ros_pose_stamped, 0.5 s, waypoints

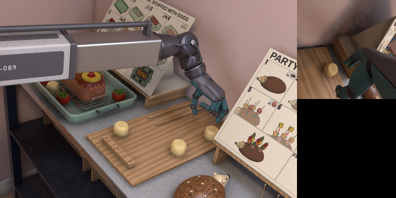R 816 -120 110, -5 -3 -100, 59 -81 0, 58, tips 15 11 122, 24 84 123, 7 84 123, -9 31 78, -18 32 70. Base. Camera 82 -802 731, 51 69 -52, 84 -53 12
pose: {position: {x: 0.8156, y: -0.1200, z: 0.1099}, orientation: {x: 0.951, y: 0.309, z: -0.027, w: 0.008}}
gripper: {position: 0.0584}
thumb: {thumb_x: 0.0146, thumb_y: 0.0108, thumb_z: 0.1220}
index: {index_x: 0.0240, index_y: 0.0841, index_z: 0.1229}
middle: {middle_x: 0.0066, middle_y: 0.0842, middle_z: 0.1231}
ring: {ring_x: -0.0086, ring_y: 0.0314, ring_z: 0.0784}
little: {little_x: -0.0182, little_y: 0.0321, little_z: 0.0702}
base: {forward: 0.0000, left: 0.0000, turn_left: 0.000}

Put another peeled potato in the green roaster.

pose: {position: {x: 0.8430, y: -0.1297, z: 0.0630}, orientation: {x: 0.947, y: 0.319, z: -0.023, w: 0.008}}
gripper: {position: 0.0588}
thumb: {thumb_x: 0.0146, thumb_y: 0.0106, thumb_z: 0.1220}
index: {index_x: 0.0239, index_y: 0.0844, index_z: 0.1229}
middle: {middle_x: 0.0065, middle_y: 0.0844, middle_z: 0.1231}
ring: {ring_x: -0.0086, ring_y: 0.0312, ring_z: 0.0776}
little: {little_x: -0.0179, little_y: 0.0323, little_z: 0.0702}
base: {forward: 0.0000, left: -0.0002, turn_left: 0.000}
